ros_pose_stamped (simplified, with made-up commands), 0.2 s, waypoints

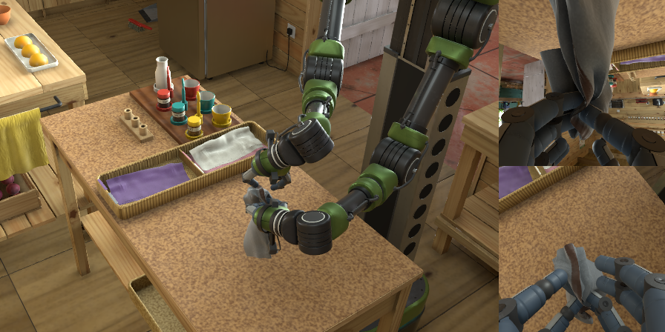R 577 125 263, -20 -43 -88, -90 44 -1, 28, tips 0 -23 145, 12 22 147, -12 22 146. L 594 151 216, -40 -79 -47, 86 -50 10, 0, tips 0 5 141, 12 -7 145, -12 -8 145. Base. Camera 1273 999 1183, -47 -63 -61, -82 57 3
right_pose: {position: {x: 0.5768, y: 0.1247, z: 0.2630}, orientation: {x: 0.513, y: -0.823, z: 0.132, w: 0.205}}
right_gripper: {position: 0.0279}
right_thumb: {thumb_x: 0.0000, thumb_y: -0.0234, thumb_z: 0.1453}
right_index: {index_x: 0.0115, index_y: 0.0216, index_z: 0.1466}
right_middle: {middle_x: -0.0115, middle_y: 0.0215, middle_z: 0.1462}
left_pose: {position: {x: 0.5943, y: 0.1510, z: 0.2156}, orientation: {x: 0.756, y: 0.403, z: -0.423, w: 0.295}}
left_gripper: {position: 0.0000}
left_thumb: {thumb_x: 0.0000, thumb_y: 0.0050, thumb_z: 0.1415}
left_index: {index_x: 0.0115, index_y: -0.0071, index_z: 0.1447}
left_middle: {middle_x: -0.0115, middle_y: -0.0076, middle_z: 0.1445}
base: {forward: 0.0000, left: 0.0000, turn_left: 0.000}

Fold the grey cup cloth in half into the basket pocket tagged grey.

right_pose: {position: {x: 0.5785, y: 0.1285, z: 0.2780}, orientation: {x: 0.514, y: -0.825, z: 0.128, w: 0.199}}
right_gripper: {position: 0.0379}
right_thumb: {thumb_x: 0.0000, thumb_y: -0.0304, thumb_z: 0.1453}
right_index: {index_x: 0.0115, index_y: 0.0296, index_z: 0.1466}
right_middle: {middle_x: -0.0115, middle_y: 0.0295, middle_z: 0.1462}
left_pose: {position: {x: 0.5944, y: 0.1510, z: 0.2156}, orientation: {x: 0.757, y: 0.403, z: -0.423, w: 0.294}}
left_thumb: {thumb_x: 0.0000, thumb_y: -0.0070, thumb_z: 0.1354}
left_index: {index_x: 0.0115, index_y: 0.0044, index_z: 0.1393}
left_middle: {middle_x: -0.0115, middle_y: 0.0026, middle_z: 0.1401}
base: {forward: -0.0001, left: 0.0000, turn_left: 0.000}
